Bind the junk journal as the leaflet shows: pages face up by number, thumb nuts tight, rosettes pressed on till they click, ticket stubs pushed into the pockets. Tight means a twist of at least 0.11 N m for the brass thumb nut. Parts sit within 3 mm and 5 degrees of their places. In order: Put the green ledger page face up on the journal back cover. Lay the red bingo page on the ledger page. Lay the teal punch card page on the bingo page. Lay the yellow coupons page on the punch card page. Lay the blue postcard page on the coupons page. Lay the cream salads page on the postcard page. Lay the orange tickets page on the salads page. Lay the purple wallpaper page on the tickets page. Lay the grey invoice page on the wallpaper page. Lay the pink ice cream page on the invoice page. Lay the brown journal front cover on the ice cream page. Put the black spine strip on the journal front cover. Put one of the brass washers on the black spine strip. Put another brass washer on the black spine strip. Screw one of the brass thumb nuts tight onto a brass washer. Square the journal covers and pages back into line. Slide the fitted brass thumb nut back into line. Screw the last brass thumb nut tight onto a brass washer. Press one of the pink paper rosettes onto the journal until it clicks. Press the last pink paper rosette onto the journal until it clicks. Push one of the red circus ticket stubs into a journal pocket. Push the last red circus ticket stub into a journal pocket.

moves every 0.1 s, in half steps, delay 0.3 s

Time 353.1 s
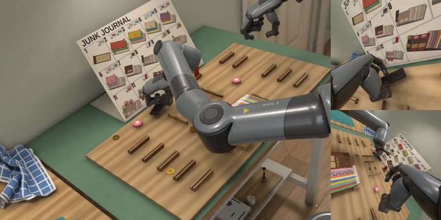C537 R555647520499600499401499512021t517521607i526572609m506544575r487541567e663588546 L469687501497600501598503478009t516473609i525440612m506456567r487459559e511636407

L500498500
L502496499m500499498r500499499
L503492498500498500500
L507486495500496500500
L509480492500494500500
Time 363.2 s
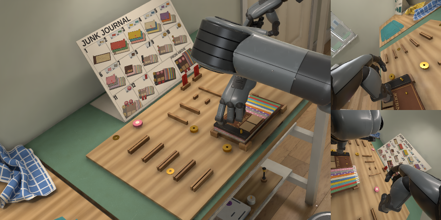C537 R555647520499600499401499512021t517521607i526572609m506544575r487541567e663587546 L525673455496600497554504584022t518480608i526427609m506456575r487460566e515587408

L477502487502502499500
L465504480501504497500
L449504472502506499500
L439506464502506499500i500501500
L432506461502506499500t500499500
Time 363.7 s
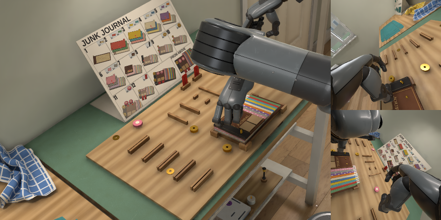C537 R555647520499600499401499512021t517521607i526572609m506544575r487541567e663587546 L521673453497600498555504584021t518480608i526428609m506456575r487460566e514587404

L431504463502506499500t499500500
L430504461502508499500t500499500
L431504460502508499500e505496451
L433506459502506499500t500498499i500503499m500500499
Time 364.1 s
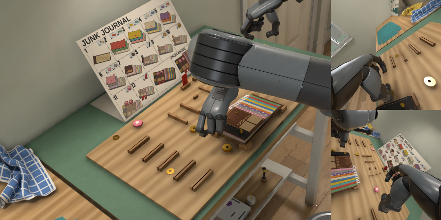C537 R555647520499600499401499512021t517521607i526572609m506544575r487541567e663587546 L507675446498600499558502581021t518480608i526428609m506456575r487460566e513587392

L434506460500506500500t500500499i500501500m500500499
L440508466500506500500t500498499i500503499
L446512471502506499500t500500501i500499500m500500501
L458516478t500500501m500500501
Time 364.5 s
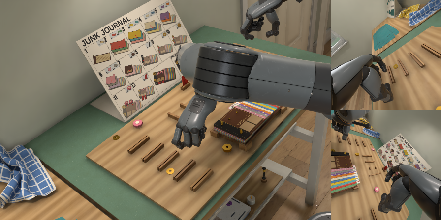C537 R555647520499600499401499512021t517521607i526572609m506544575r487541567e663587546 L492676437500600500563500578019t517478607i526430609m506456575r487460566e514587381

L471520483501502502500
L483526490
L491530494
L493530497500500500500
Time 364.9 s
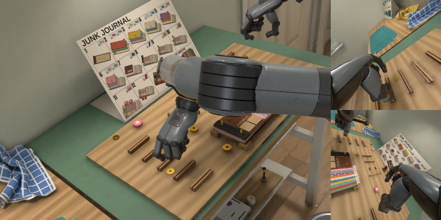C537 R555647520499600499401499512021t517521607i526572609m506544575r487541567e663587546 L482679431500600501565499576019t517478608i526430609m506456575r487460566e514589377

L496528498
L496524498
L496518498
L497512499
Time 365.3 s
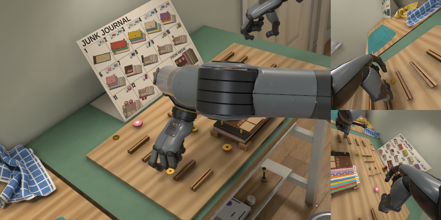C537 R555647520499600499401499512021t517521607i526572609m506544575r487541567e663587546 L480685430500600501566499575019t517478608i526429609m506456575r487460566e512592378

L500506500
L500502500
hold
hold
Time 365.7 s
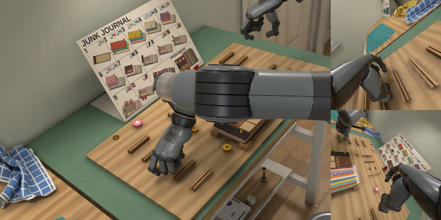C537 R555647520499600499401499512021t517521607i526572609m506544575r487541567e663587546 L479689430500600501566499575019t517478608i526429609m506456575r487460566e512593379

L502502499
hold
L502504499
L501508497
L501510497
L502510499
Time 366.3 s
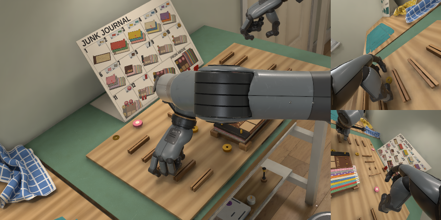C537 R555647520499600499401499512021t517521607i526572609m506544575r487541567e663587546 L479689429500600501566499575019t517478608i526429609m506456575r487460566e512594379

L500510500
L500510500
L500506500
L500504500
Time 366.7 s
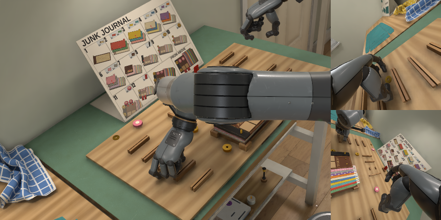C537 R555647520499600499401499512021t517521607i526572609m506544575r487541567e663587546 L479692429500600501566499575019t517478608i526429609m506456575r487460566e511595379

hold
hold
Lt500498500i500502500
Lt500495500i500505500
hold
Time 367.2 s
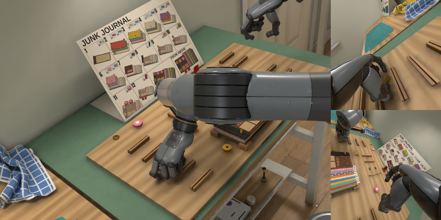C537 R555647520499600499401499512021t517521607i526572609m506544575r487541567e663587546 L479693429500600501566499575018t517478607i526429609m506456575r487460566e511595380

Li499505500
Li499505500
hold
Lt500498500i500505500
Lt500497500i500505500
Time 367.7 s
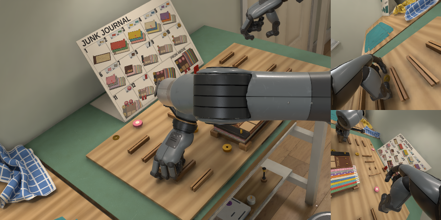C537 R555647520499600499401499512021t517521607i526572609m506544575r487541567e663587546 L479693429500600501566499575011t517473607i526436609m506456575r487460566e511595380

Li500505500
Lt500496500i500505500
L501502497i500505500
L502500499t500495500i499506499
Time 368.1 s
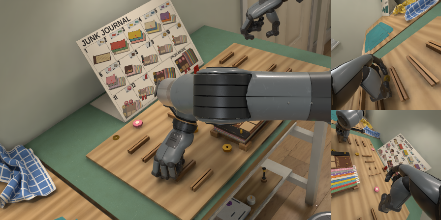C537 R555647520499600499401499512021t517521607i526572609m506544575r487541567e663587546 L479693429500600501566499575007t517472607i525440609m506456575r487460566e511595380

L502496499t500494500i499506499
L502492499i499507498
L500488500t500493499i499508498
L500484500t501496498i500504497
